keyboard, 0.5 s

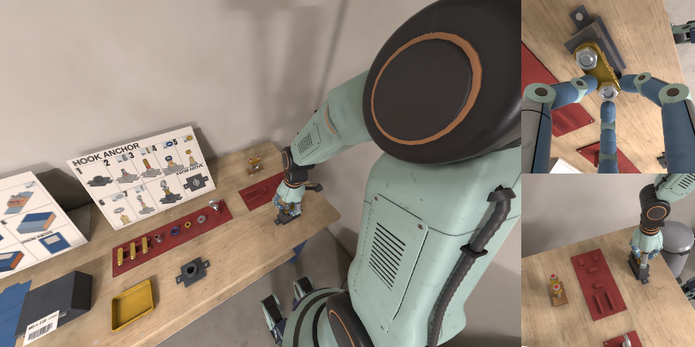R 102 577 341, 0 100 0, -50 0 -87, 28, tips 0 -22 146, 19 11 146, -19 11 146. Base. Camera 675, 0 75 66, 100 0 0

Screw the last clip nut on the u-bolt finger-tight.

> x8 thumb 0 3 0 index -3 -2 0 middle 4 -2 0
